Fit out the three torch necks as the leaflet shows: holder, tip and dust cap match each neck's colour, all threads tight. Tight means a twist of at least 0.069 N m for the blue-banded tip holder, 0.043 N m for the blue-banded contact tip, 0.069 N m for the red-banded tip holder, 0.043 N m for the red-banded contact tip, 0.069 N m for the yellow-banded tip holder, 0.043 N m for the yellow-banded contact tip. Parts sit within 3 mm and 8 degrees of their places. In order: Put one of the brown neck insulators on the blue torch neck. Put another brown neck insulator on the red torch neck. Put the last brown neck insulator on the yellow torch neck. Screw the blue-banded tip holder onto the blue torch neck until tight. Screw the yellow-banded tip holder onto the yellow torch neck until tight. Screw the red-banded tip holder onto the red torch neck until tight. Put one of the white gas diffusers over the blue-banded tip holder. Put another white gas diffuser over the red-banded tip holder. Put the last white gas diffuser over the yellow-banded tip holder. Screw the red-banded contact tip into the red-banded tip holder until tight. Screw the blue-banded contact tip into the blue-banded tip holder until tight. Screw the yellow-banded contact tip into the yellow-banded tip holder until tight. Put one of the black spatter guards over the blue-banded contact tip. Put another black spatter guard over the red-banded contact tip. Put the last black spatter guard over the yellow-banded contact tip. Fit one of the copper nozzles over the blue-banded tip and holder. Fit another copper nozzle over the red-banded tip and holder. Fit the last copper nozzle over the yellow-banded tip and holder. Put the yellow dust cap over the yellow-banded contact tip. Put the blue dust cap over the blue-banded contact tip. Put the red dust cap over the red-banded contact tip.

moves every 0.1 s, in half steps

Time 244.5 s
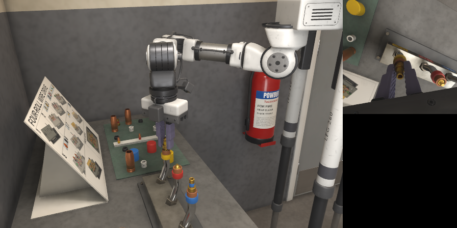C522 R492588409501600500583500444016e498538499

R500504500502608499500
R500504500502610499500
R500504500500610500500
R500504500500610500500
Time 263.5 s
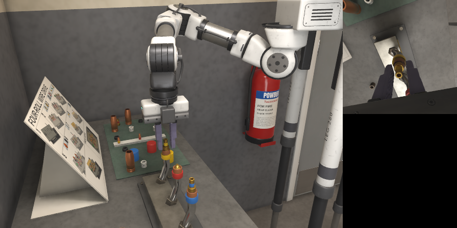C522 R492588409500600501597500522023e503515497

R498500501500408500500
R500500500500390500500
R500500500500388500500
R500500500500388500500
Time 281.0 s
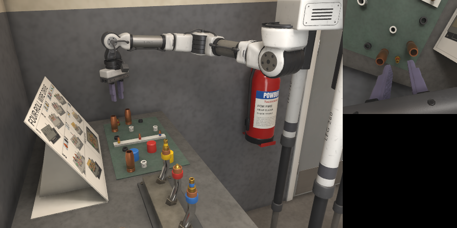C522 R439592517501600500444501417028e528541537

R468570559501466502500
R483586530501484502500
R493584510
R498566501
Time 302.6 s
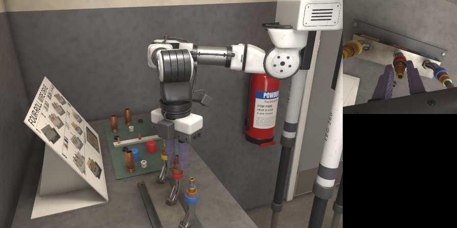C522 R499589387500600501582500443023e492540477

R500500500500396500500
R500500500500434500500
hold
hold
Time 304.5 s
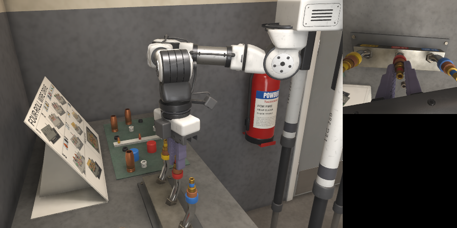C522 R499589387501600501549500413016e492539477

R500500500501610502500
R500500500501610502500e500494500
R500500500500610500500
R500500500500612500500
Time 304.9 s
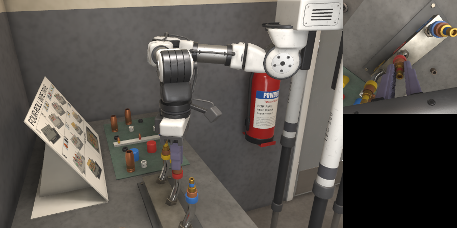C522 R499589387500600501469501405016e493537477

R500500500500612500500
R500500500500610500500
R500500500500610500500
R500500500500610500500
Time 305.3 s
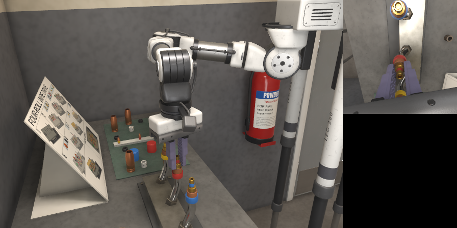C522 R499589387500600501413501450016e493533478

R500500500500612500500
R500500500500612500500
R500500500501610502500
R500500500501610502500
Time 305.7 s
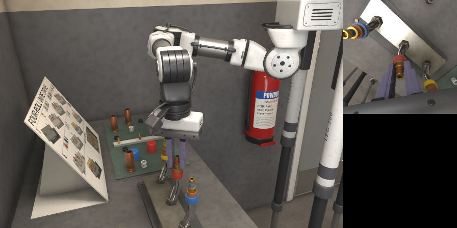C522 R499589387500600501408500540016e494529478

R500500500500610500500
R500500500500610500500
R500500500500612500500
R500500500500612500500
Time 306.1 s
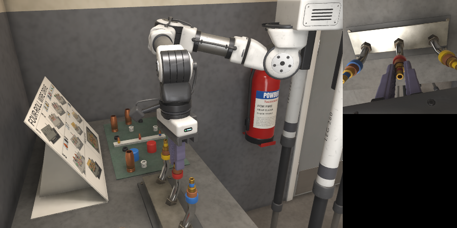C522 R498589387500600501458499591016e495524478

R500500500500610500500
R500500500500610500500e505480496
R500500500500610500500
R500500500500610500500
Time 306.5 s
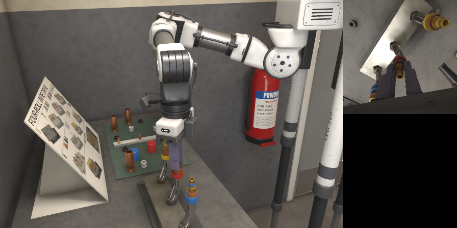C522 R498589387500600501548499588016e496519477

R500500500502612499500
R500500500502604499510
R500500500500564500507
R500498500500524500500
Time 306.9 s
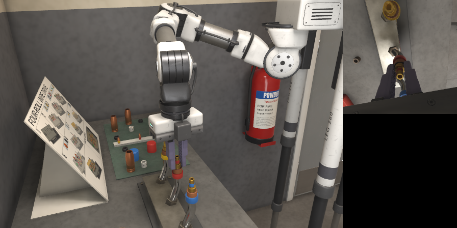C522 R498589387500600501593499537016e497514476

hold
hold
hold
hold
hold
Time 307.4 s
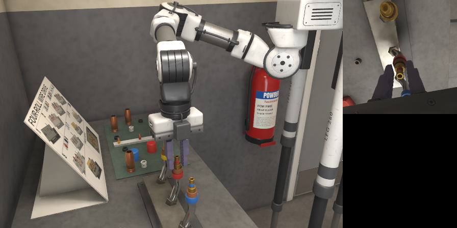C522 R498588387501600501594499535023e498513476

R500500500500452500500
R500500500500406500500
R500502500500390500500e490534502
R500502500500390500500
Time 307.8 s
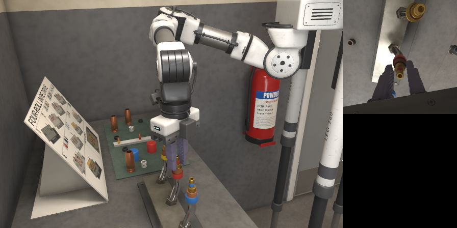C522 R498588387500600501569499572023e496518477

R500500500500390500500
R500498500500390500500
R500500500500390500500
R499500498500388500500e493530503
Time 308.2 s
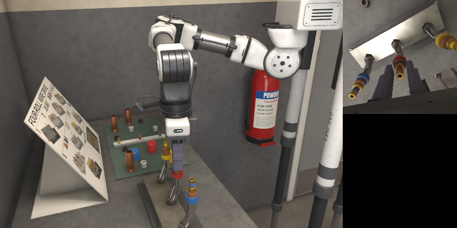C522 R498588387500600501484499599023e495523477

R500500500500388500500
R500500500500390500500
R500500500500390500500
R502500499499388498500
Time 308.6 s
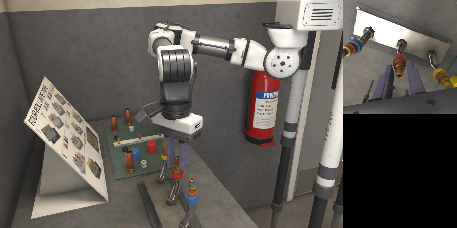C522 R499588387500600501416499554023e494528477

R500500500499388498500
R500500500500390500500
R500500500500390500500e496522497
R500500500500390500500
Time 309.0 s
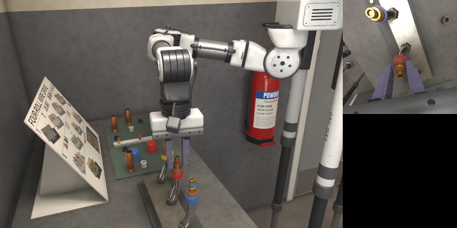C522 R499588387500600501403501474023e493532477

R500502500500390500500
R500500500500388500500
R500500500500388500500
R500500500500390500500
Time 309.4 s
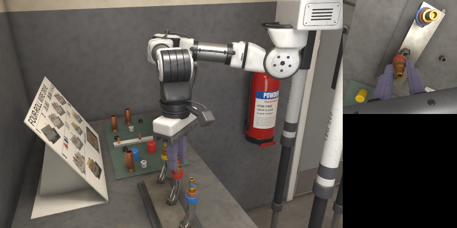C522 R499589387500600501454501411023e493535477

R500500500500390500500e498518496
R500500500500388500500
R500500500500388500500
R500500500500390500500
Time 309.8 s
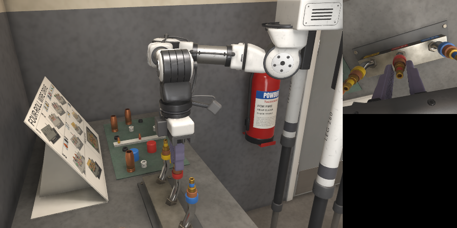C522 R499589387500600501535501406023e492539477

R500500500502390499500
R500500500502390499500e498516496
R500500500500388500500
R500500500500396500500
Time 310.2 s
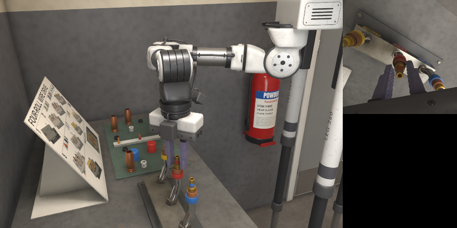C522 R499589387501600501588500453023e492541477

R500500500500436500500
R500500500500478500500
R500500500500496500500
R500500500500500500492
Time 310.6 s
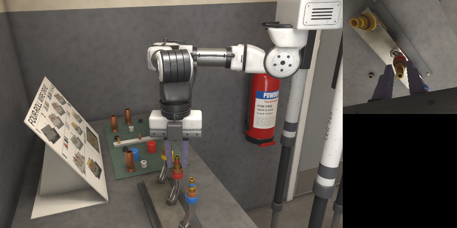C522 R499589387500600501600500491023e492542477

hold
hold
hold
hold
R500500500500500500493
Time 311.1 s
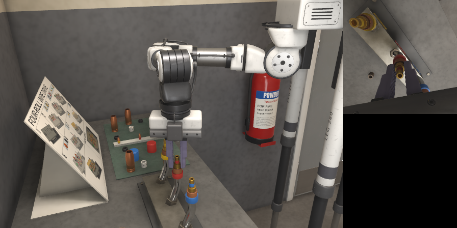C522 R499589387500600501600500491017e492542477

hold
R500500500500500500493
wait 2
R500500500500546500500
R500500500500592500500
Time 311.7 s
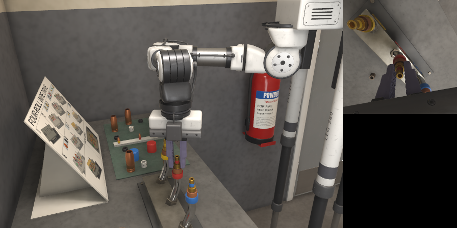C522 R499589387500600501597500478016e492541477

R500500500500610500500
R500500500500610500500
R500500500500610500500
R500500500500612500500e501492502
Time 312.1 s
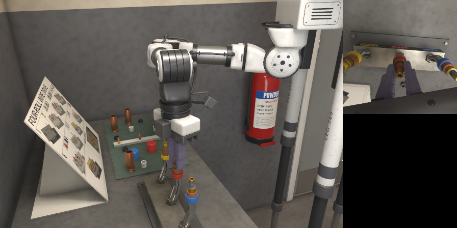C522 R499589387500600501559500419016e492539477

R500500500500612500500
R502500499500610500500
R502500499500610500500
R502500499500610500500
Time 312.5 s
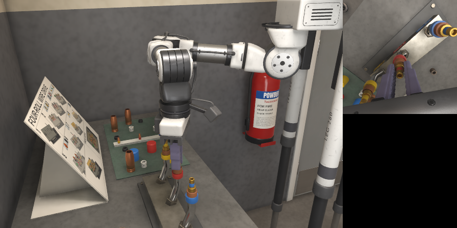C522 R498589387500600501469501405016e493536478

R502500499500612500500
R502500499500612500500e501492497
R502500499500610500500
R502500499500610500500
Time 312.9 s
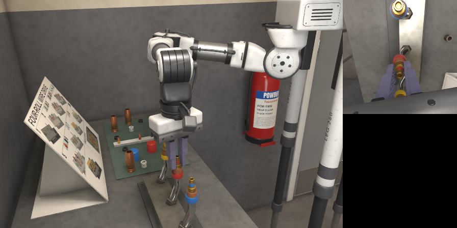C522 R499589387500600501409501459016e493534478

R502500499500610500500
R502500499500610500500
R502500499500612500500
R500500500500612500500
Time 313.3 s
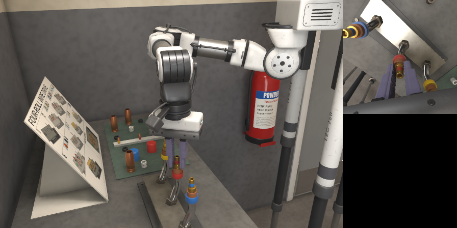C522 R499589387500600501408500540016e493530478

R500500500500610500500
R500500500500610500500
R500500500500612500500
R500500500500612500500
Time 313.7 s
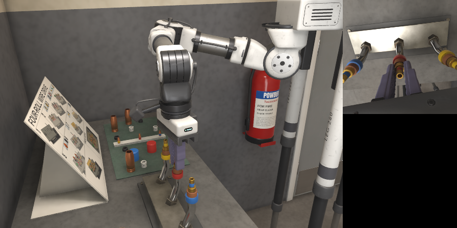C522 R499589387500600501458499591016e494525478

R500500500501610502500
R500500500501610502500e505480496
R500500500500612500500
R500500500500612500500
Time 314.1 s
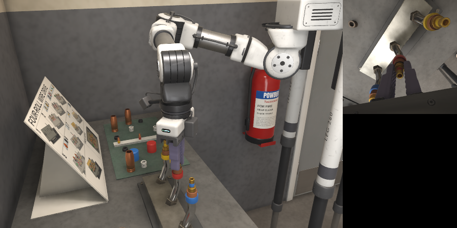C522 R499589387500600501548499588016e496520477

R500500500500610500500
R500500500500602500510
R500500500500564500507
R501498502502524499500
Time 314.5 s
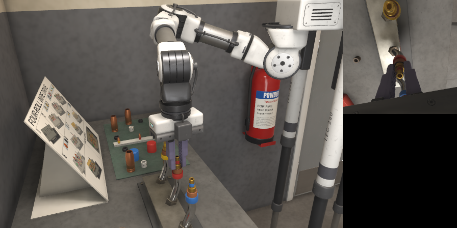C522 R498589387500600501593500537016e497515476

hold
R500500500
hold
hold
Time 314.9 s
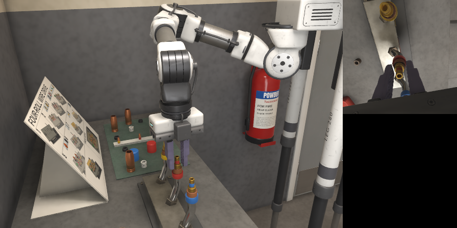C522 R499589387500600501593499536023e497514476

hold
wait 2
R500500500500454500500
R500500500500408500500
R500500500500390500500
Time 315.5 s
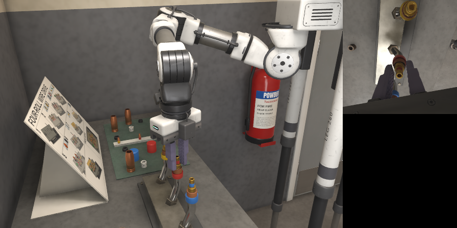C522 R499589387500600501570499572023e496517476

R500500500499390498500
R500500500499390498500e491534504
R500500500500388500500
R499500498498388501500
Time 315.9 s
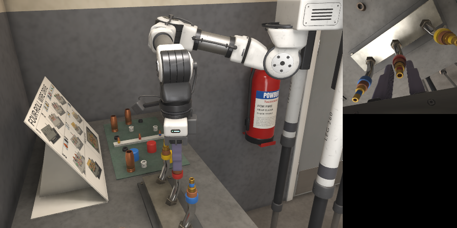C522 R499589387500600501493499600023e495523477

R500500500500390500500
R500500500500390500500
R500500500500388500500
R500500500500388500500e496524500
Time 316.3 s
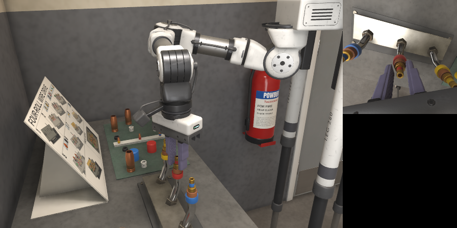C522 R499589387500600501422499562023e494527477

R500502500500390500500
R500502500500390500500
R500500500499390498500
R500500500500390500500
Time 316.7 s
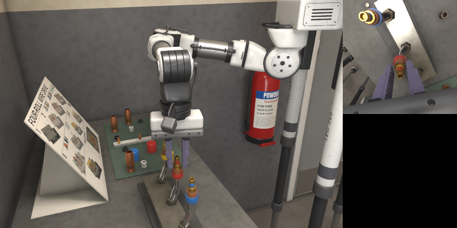C522 R499589387500600501401501484023e493532478

R500500500500388500500e497520499
R500500500500388500500
R500500500500390500500
R500500500500390500500
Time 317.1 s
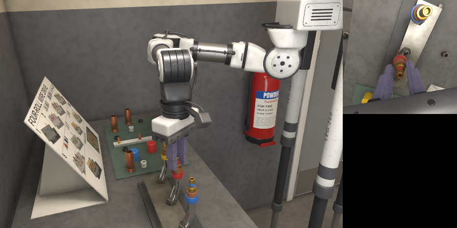C522 R499589387500600501445501416023e493535478

R500500500500388500500
R500500500500388500500e498518496
R500500500502390499500
R499502498500390500500
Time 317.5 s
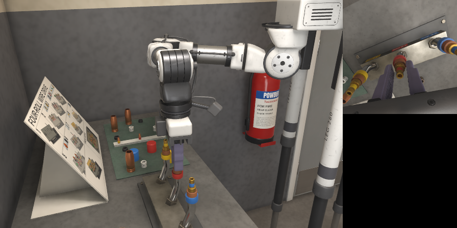C522 R499589387500600501515501401023e492538477

R500502500500390500500
R500500500500388500500
R500500500500388500500e499514494
R500500500500390500500
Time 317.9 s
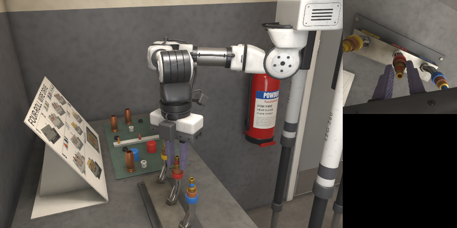C522 R499589387500600501589500454023e492541477

R500500500500398500500
R500500500500436500500
R500500500500476500500
hold
